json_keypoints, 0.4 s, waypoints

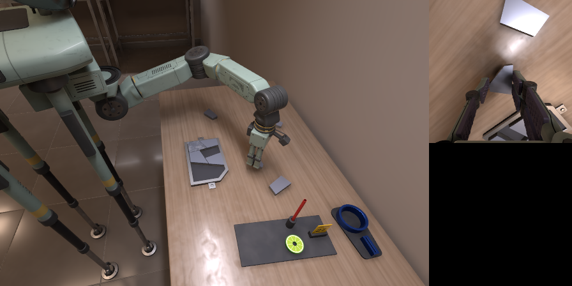R 586 -436 51, 0 0 -100, -89 -45 0, 40. Base. Camera 181 -772 650, 38 57 -72, 84 -54 2
{"arm": {"points": [586.2, -435.5, 171.0, 612.9, -422.1, 50.9, 559.3, -449.3, 51.1]}, "base": [0.0, 0.0, 0.000]}

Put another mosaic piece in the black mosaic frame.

{"arm": {"points": [585.7, -435.5, 195.6, 611.3, -422.9, 75.6, 560.2, -448.8, 75.7]}, "base": [0.0, -0.2, 0.000]}
